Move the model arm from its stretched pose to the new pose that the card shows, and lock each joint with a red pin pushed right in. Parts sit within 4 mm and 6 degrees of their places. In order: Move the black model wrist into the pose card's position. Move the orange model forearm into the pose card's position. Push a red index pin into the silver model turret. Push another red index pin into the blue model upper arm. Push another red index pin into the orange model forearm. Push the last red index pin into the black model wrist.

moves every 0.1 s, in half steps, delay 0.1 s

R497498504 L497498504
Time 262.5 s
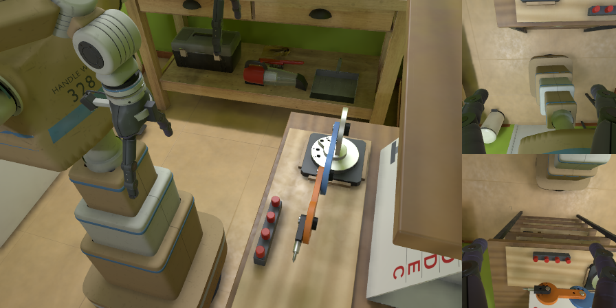C547 R452622369500600500529500596126t500426646i500574647e403544342 L488606446500600500470500405126t500575646i500426647e449540490

B501505500
B504517500
R501496506 B507533500
B510545500
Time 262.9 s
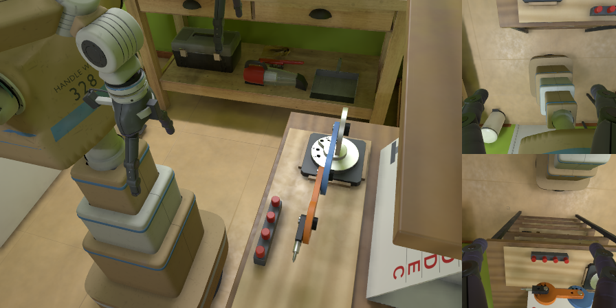C547 R453623372500600501530499596126t500426646i500574647e404544345 L489606449501600501470501405126t500575646i500426647e450540492

B512551500
B511549501
B509542501
B506527500
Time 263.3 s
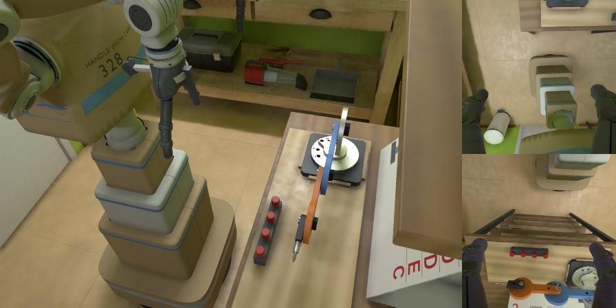C547 R465622392499600500529500596126t500426646i500574647e415544363 L501606469500600500470500405126t500575646i500426647e460540510

R491498491
hold
hold
hold
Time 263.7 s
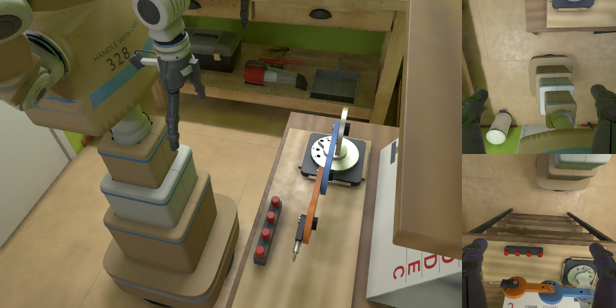C547 R467622394500600500529500596126t500426646i500574647e417545368 L502606471500600500470500405126t500575646i500426647e463540515

hold
hold
hold
hold
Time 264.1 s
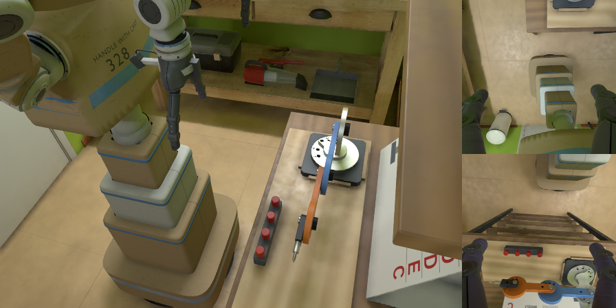C547 R467622395500600500529500596126t500426646i500574647e418544368 L503606472500600500470500405126t500575646i500426647e464540516

R512510506506510488500t500508500i500492500
R528524511511518477500t500512500i500488500
R534532510515522471500t500511500i500489500
R533532509517524470500t500509499i500490499
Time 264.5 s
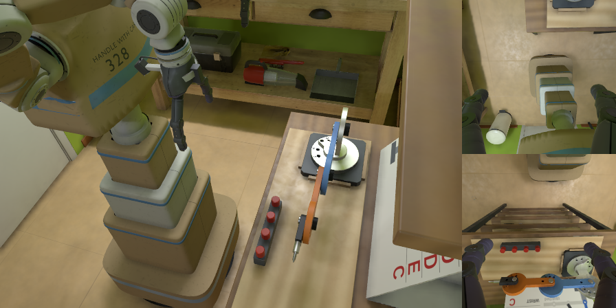C547 R471626396510599505537492593113t500435646i500564647e417547364 L503606472500600500470500405126t500575646i500426647e464540516

R533532509517524470500t500506500i500489500
R533532509517524470500t500505500i500489500
R534534506517524470500t500506500i500488500
R532534502515522471500t500507500i500489500
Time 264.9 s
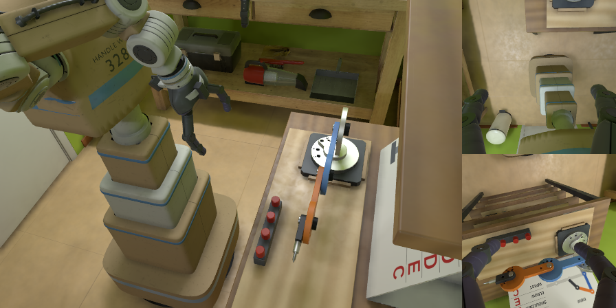C547 R479633397532594512548473583092t500443646i500552647e416555355 L503606472500600500470500405126t500575646i500426647e464540516

R531534500514524469500t500508500i500489500
R533534500514524469500t500508500i500488500
R532534498515524471500t500508500i500488500e506544475
R530536494515522471500t500508500i500488500e506548475
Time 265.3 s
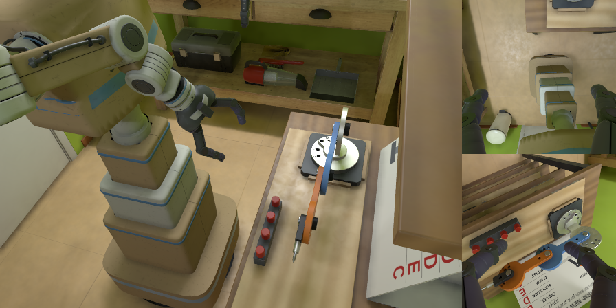C547 R487641397553584514554454570069t500453646i500539647e417564348 L503606472500600500470500405126t500575646i500426647e464540516

R529536491517522470500t500508500i500495500e506556475
R531536490516524468500t500509500i500495500
R529536486514524469500t500512500i500497500
R529534482514522469500t500502500i500495499
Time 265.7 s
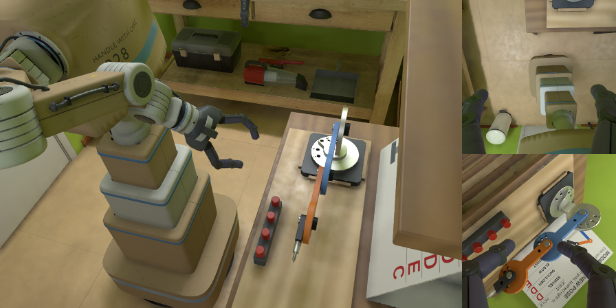C547 R494648395571569512553436555051t500463646i500530647e418574344 L503606472500600500470500405126t500575646i500426647e464540516

R526534476516522468500t500510498i500482495
R525534473516524468500t500503499i500496499
R521532470515524471500t500512498i500487497
R519528466515524471500t500500501i500509502
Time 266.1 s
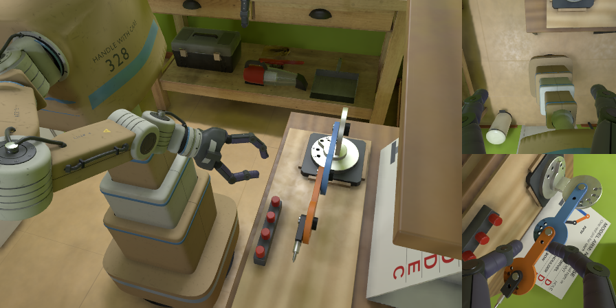C547 R501655390585552506546420539032t500471645i500520645e415593338 L503606472500600500470500405126t500575646i500426647e464540516

R517526461514524469500i500508502
R514524455513524467500
R512522452513524467500
R511518453513524467500e515574526
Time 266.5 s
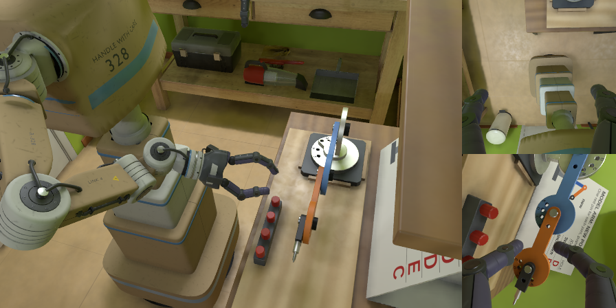C547 R504661381594534495534409523039t500472646i500527646e412612337 L503606472500600500470500405126t500575646i500426647e464540516

R509516454513524467500
R507514454513526467500e509574533
R505508455514526469500e496578533
R504508454514524469500e488576535
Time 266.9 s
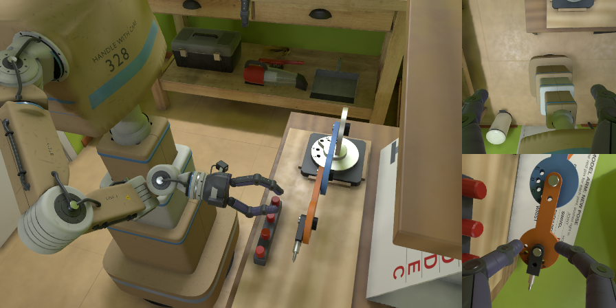C547 R506664370597515481517402508040t500471646i500528647e413626342 L503606472500600500470500405126t500575646i500426647e464540516

R509504454511520472500e488558530
R511502459507516479500e494540525
R508500476504510489500e498524514
Re501510506
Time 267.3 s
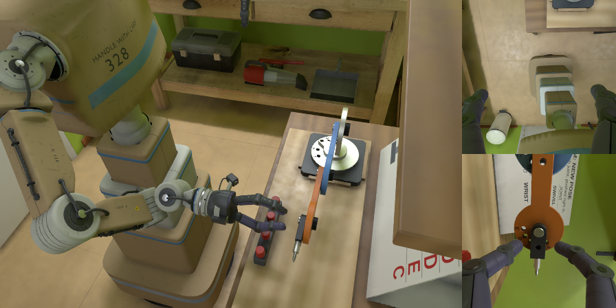C547 R509665360595501469500400499040t500471646i500528647e411638348 L503606472500600500470500405126t500575646i500426647e464540516

R498496501
hold
R501496502
R513496498
R526494494
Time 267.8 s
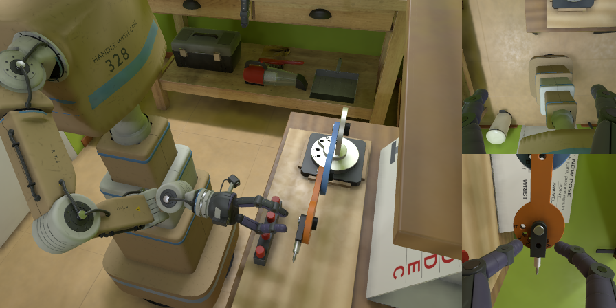C547 R509665360595500468500400499040t500471646i500528647e411639348 L503606472500600500470500405126t500575646i500426647e464540516

R530496494
R530496494t500505500i500495500
R522496496
R516496497t500505500i500495500
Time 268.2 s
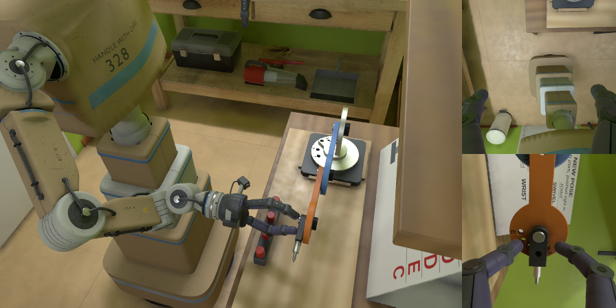C547 R515665358595500468500400499038t500472646i500527647e413639349 L503606472500600500470500405126t500575646i500426647e464540516

R506496499t500505500i500495500
Rt500505500i500495500
Rt500505500i500495500
Rt500500499i500495500
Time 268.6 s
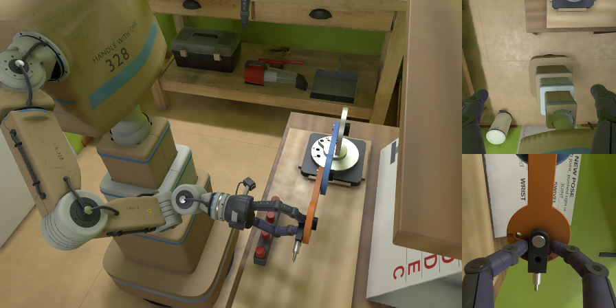C547 R517665357595500469500400499024t500479646i500520647e414638349 L503606472500600500470500405126t500575646i500426647e464540516

Rt500502500i500499500
Rt500511496i500486494
Rt500522491i500473487
Rt500527487i500465480
R497494504
R496492506
R496490506499500498500
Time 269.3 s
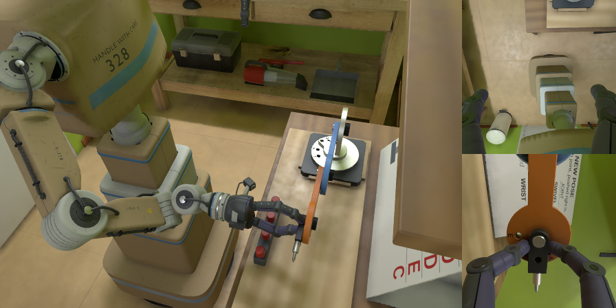C547 R517665357595500469500400499019t500481646i500517646e414638349 L503606472500600500470500405126t500575646i500426647e464540516

R498492505
hold
hold
R498472505494500501500
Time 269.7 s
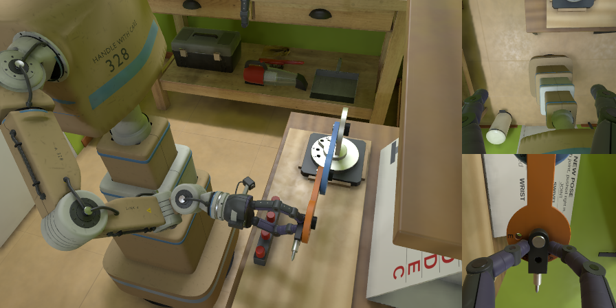C547 R517665357595500468500400500019t500481645i500517646e414638349 L503606472500600500470500405126t500575646i500426647e464540516

R499446507487500504500e506470484
R502420513481500507500e509458478
R503408516478500506500e510456480
R507398523475500508500e512458483
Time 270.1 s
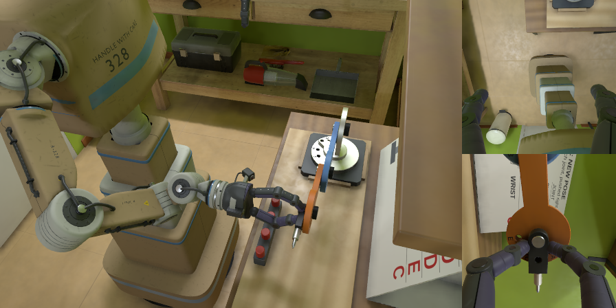C547 R517654358595501468504401509019t500481645i500517646e415633346 L503606472500600500470500405126t500575646i500426647e464540516

R508396530474500506500e516458488
R508398536472500507500e524460495
R511404541473500509500e532462502
R513404549473500509500e540464510
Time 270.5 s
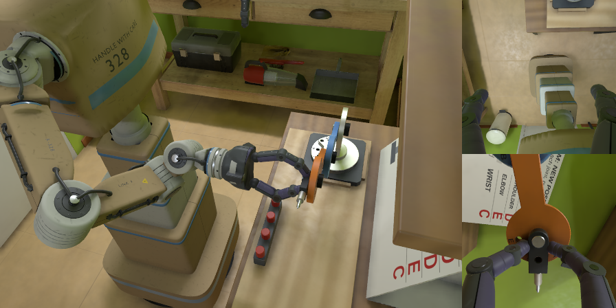C547 R519634364595500468510405528019t500481645i500517646e418625344 L503606472500600500470500405126t500575646i500426647e464540516

R515410555472498507500e545466516
R515414559472498507500e552466524
R516422561473500509500e555464531
R514434557477500507500e554466534
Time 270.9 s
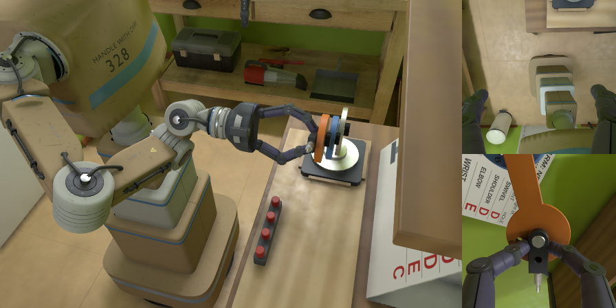C547 R523617374595501468516413546019t500481645i500517646e427618347 L503606472500600500470500405126t500575646i500426647e463540516

R508454545486500502500
R499484516505500497500
R490508489524500491500
R485524474536500487500
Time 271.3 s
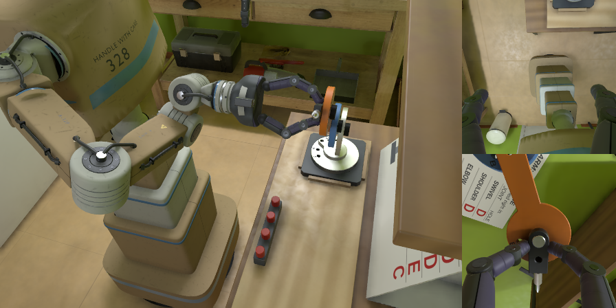C547 R525611380595501468517415550019t500481645i500517646e435613352 L503606472500600500470500405126t500575646i500426647e463540516

R484530472538500486500
R487534477538500486500e472530487
R490536483538500486500
R491536486539500488500
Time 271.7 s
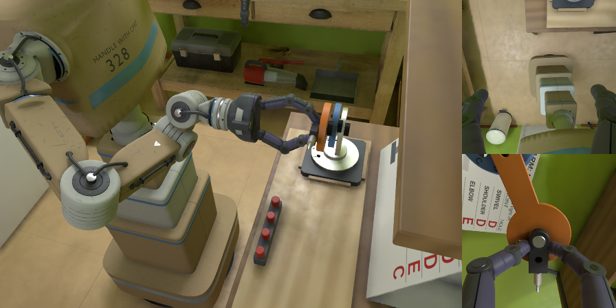C547 R523617374595500468508404526019t500482645i500517646e429620349 L503606472500600500470500405126t500575646i500426647e463540516

R493538490539498488500
R497540490537496489500
R500540491537496489500
R507542492537494489500
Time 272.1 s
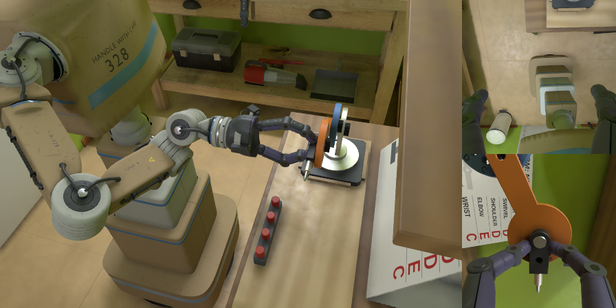C547 R522624370595499469499400499019t500482645i500518646e423625347 L502606472500600500470500405126t500575646i500426647e464540516

R510542493535492490500e475510490
R513544494536490492500e478506491
R513546496536488492500e481510493
R516546501536488492500e486514498
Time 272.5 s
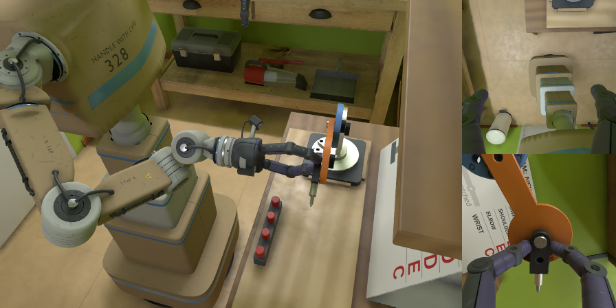C547 R525632367596499474492404473019t500483645i500519646e419628345 L503606472500600500470500405126t500575646i500426647e464540516

R518544505537488493500t500522489i500464481
R524538513537486493500
R528530522536484496500
R535518536534480497500
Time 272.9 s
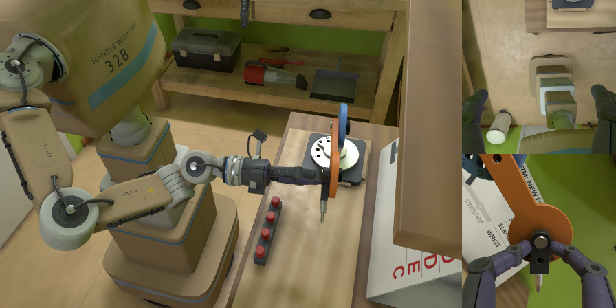C547 R529641366598499481489415448019t500484645i500519646e416631345 L503606472500600500470500405126t500575646i500426647e464540516

R542508551534478497500
R544500563530474499500
R545496574529472500500e534496519
R540498583529470501500e535496523
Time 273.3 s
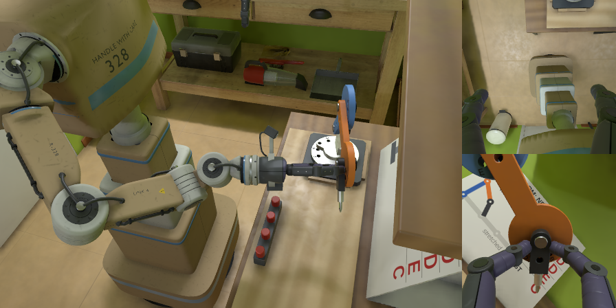C547 R538642374600499495496430429019t500483645i500519646e420632348 L503606472500600500470500405126t500575646i500426647e464540516

R532502585528470502500e533502526
R522504574521474503500e525504524
R512506561515480504500e520506519
R505504542510488502500e512504512
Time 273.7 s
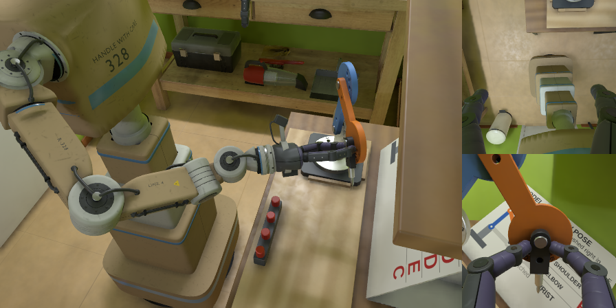C547 R544643388599499512509443418019t500483645i500519646e426632353 L503606472500600500470500405126t500575646i500426647e464540516

R502500528505492502500
hold
R498496514
hold
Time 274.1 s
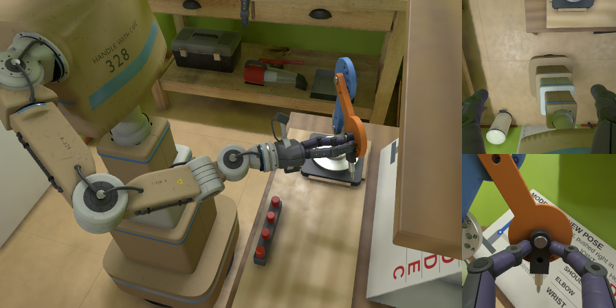C547 R545644391599499515512446417019t500483645i500519646e427633354 L503606472500600500470500405126t500575646i500426647e463540516

hold
R499500516505494502500
R501504520508492503500
R501502520507494501500
R502500517
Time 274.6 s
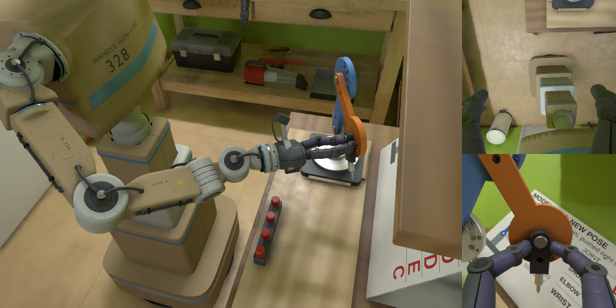C547 R545645392598500517515449415019t500483645i500519646e427633354 L503606472500600500470500405126t500575646i500426647e464540516

hold
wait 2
R497492508
R497490504500500500500t500516493i500471487
R497490504t500506498i500489497
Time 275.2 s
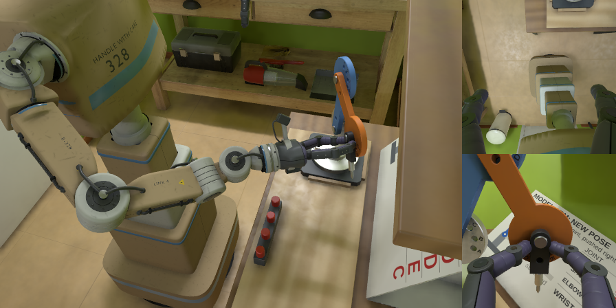C547 R546645392598499518515450415019t500483645i500519646e427634355 L503606472500600500470500405126t500575646i500426647e464540516

Rt500499500i500501500
Rt500498500i500503500
Rt500497500i500505500
hold
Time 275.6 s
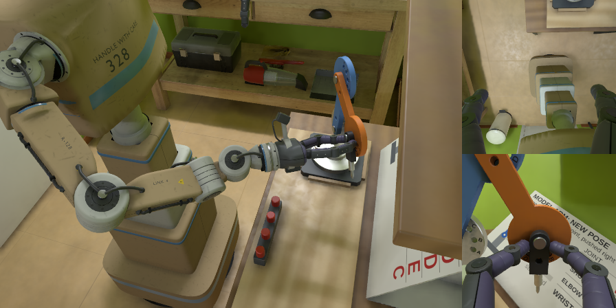C547 R545644392598499518515450415024t500480645i500521646e427634355 L503606472500600500470500405126t500575646i500426647e463540516

Ri500502500
hold
Rt500499499
hold
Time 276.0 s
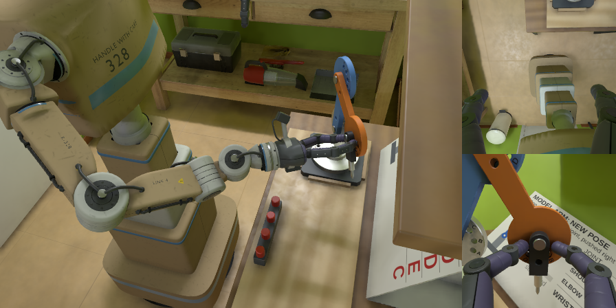C547 R545644392598499518515450415029t500478645i500524646e427634355 L503606472500600500470500405126t500575646i500426647e463540516

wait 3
R495496503t500500501
R489496501
R477496498t500499501
R465498497501498502500t500498501i500501501
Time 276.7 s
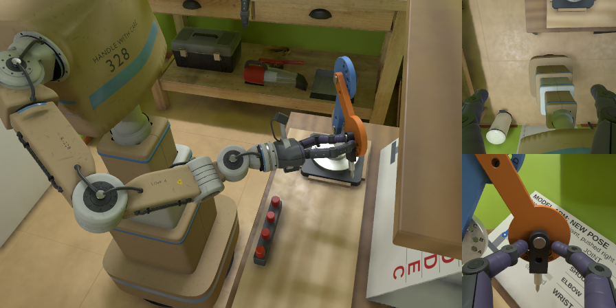C547 R544644392598499518515450415029t500478645i500524646e427634354 L503606472500600500470500405126t500575646i500426647e463540516

R452504492503494512500t500497501
R444512489506488522500
R441522488507484528500
R444528489508482531500
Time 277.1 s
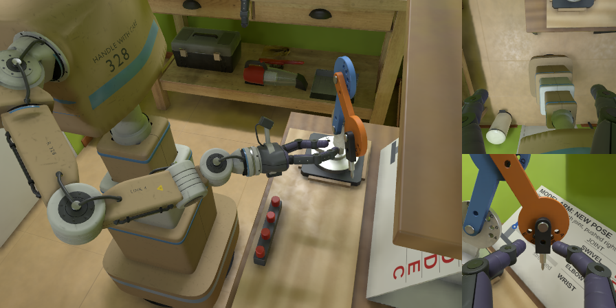C547 R534647390597509523524455414033t500475646i500525647e419631347 L503606472500600500470500405126t500575646i500426647e463540516

R446532490508482531500e468458466
R446536490508482531500
R450538489508482531500
R451540490508482531500
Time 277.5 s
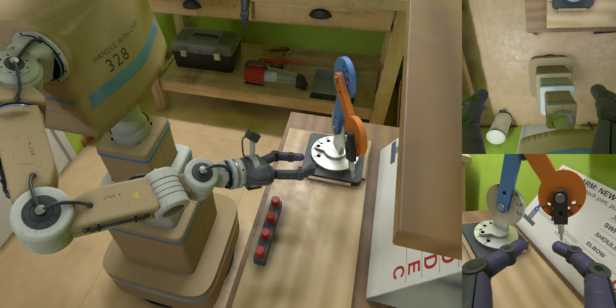C547 R523655388589527535543468416033t500475646i500525647e411624340 L503606472500600500470500405126t500575646i500426647e464540516

R453540489508482531500
R455542490508482531500
R458544491508482531500
R461548492508482531500
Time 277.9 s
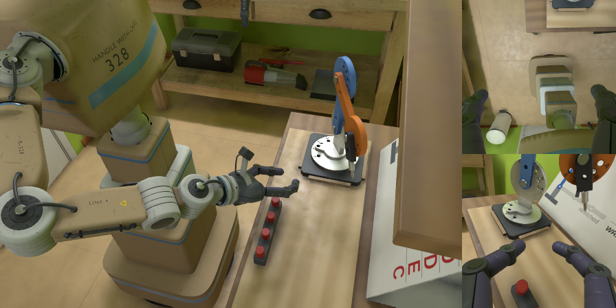C547 R513665386576543548559484421033t500475646i500525647e407619337 L503606472500600500470500405126t500575646i500426647e464540516

R469548495507486528500
R479542497506488522500
R488526499
hold
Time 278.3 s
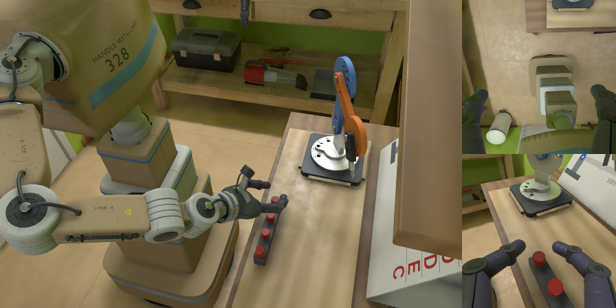C547 R507675384563552558568500426033t500475646i500525647e409619337 L503606472500600500470500405126t500575646i500426647e464540516

hold
hold
R501512502498500501500
R501526502t500505500i500494500
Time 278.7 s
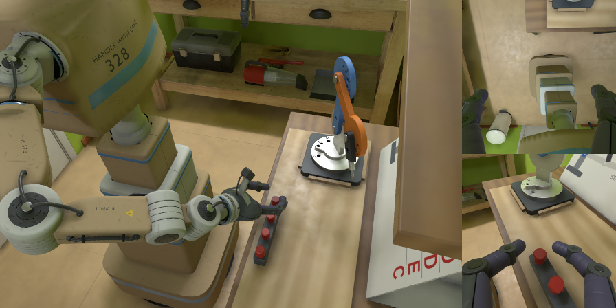C547 R507676384563553558568500427033t500475646i500525647e409619338 L503606472500600500470500405126t500575646i500426647e464540516

R500528500
R498522501t500505500i500494500
R499516503t500505500i500494500
R499508503t500505500i500494500
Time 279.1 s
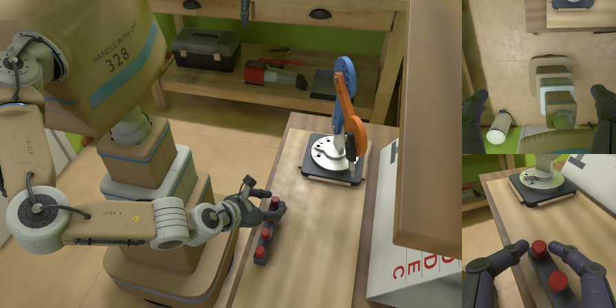C547 R507682384562553558568500427022t500480646i500519647e411622339 L503606472500600500470500405126t500575646i500426647e464540516

Rt500505500i500494500
R496500502t500501500i500497499
Rt500503498i500494497
hold
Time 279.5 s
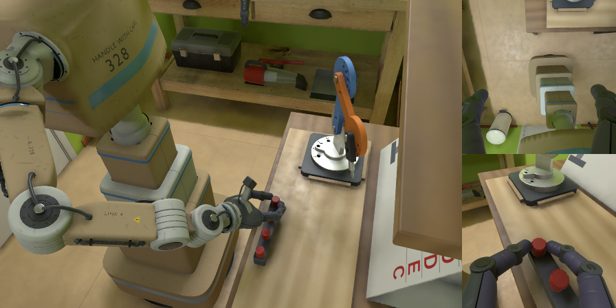C547 R507683384562553558568500427017t500483647i500516648e411623339 L503606472500600500470500405126t500575646i500426647e464540516

Rt500505499i500493498
Rt500505499
R499496503
R499486503i500493498
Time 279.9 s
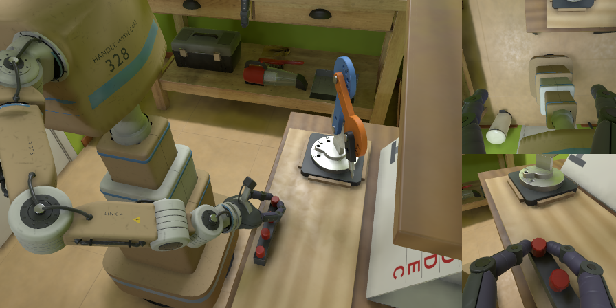C547 R507683384562553557568500427016t500483646i500516647e411623339 L503606472500600500470500405126t500575646i500426647e464540516

R499474503e505484496
R499460503
R501450506
R510448522
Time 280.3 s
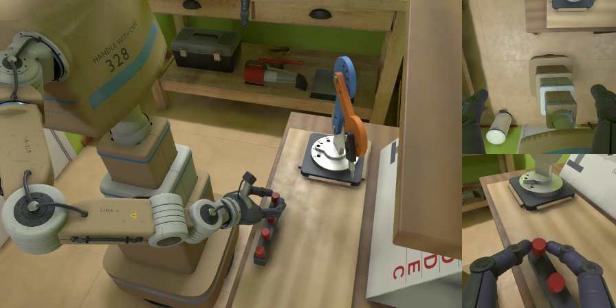C547 R507678384562553557568500426016t500483646i500516647e410620338 L503606472500600500470500405126t500575646i500426647e464540516

R526452541
R543458561
R553464579501500502500
R558470583
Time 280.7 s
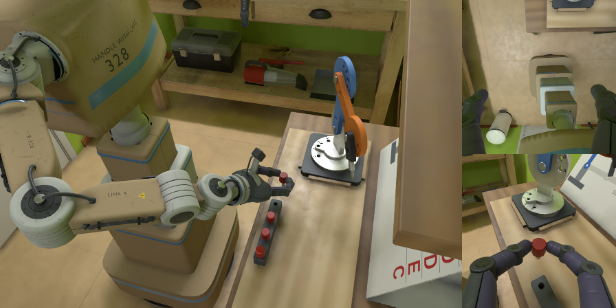C547 R514669393562553558568500427016t500483646i500516647e415618340 L503606472500600500470500405126t500575646i500426647e464540516

R559474585e575492546
R559482585500500500500
R558486583
R555494582500500500500
